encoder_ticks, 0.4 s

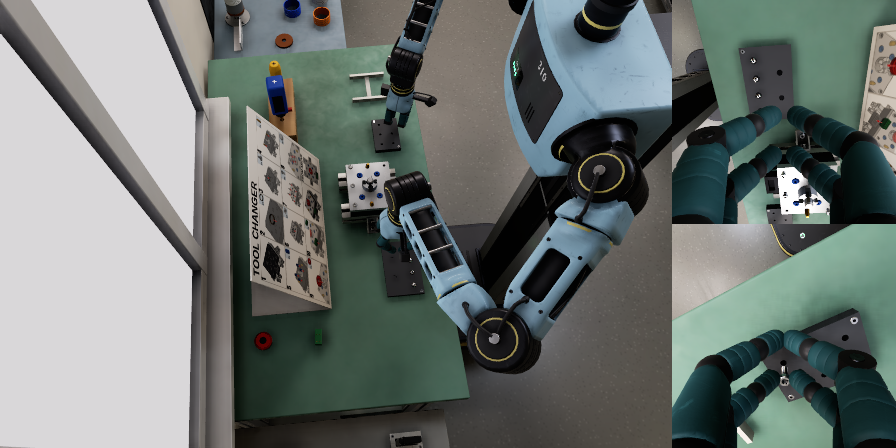R joints 29 66 -84 114 42 -57 -4, 274 -271 885, 0 0 -100, 41 91 0, 0, tips 19 -6 131, 19 7 131, -19 12 131, -19 -11 131. L joints 56 50 -85 124 -120 85 71, 340 146 1034, 0 1 -100, 100 -7 0, 3, tips 19 10 131, 19 -10 131, -19 -9 131, -19 10 131. Torso joints 918. Base. Camera 482 577 2106, -1 -41 -91, -100 8 -2
2373,2802,1093,3343,2523,1399,1998,0,19,-6,131,19,7,131,-19,12,131,-19,-11,131,2682,2621,1080,3463,678,3012,2853,3,19,10,131,19,-10,131,-19,-9,131,-19,10,131,918,0,0,2048

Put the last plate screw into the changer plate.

2377,2809,1096,3359,2527,1390,2000,0,19,-4,130,19,2,129,-19,7,129,-19,-5,129,2682,2621,1080,3463,678,3012,2853,3,19,10,130,19,-9,131,-19,-9,131,-19,10,131,918,0,0,2048
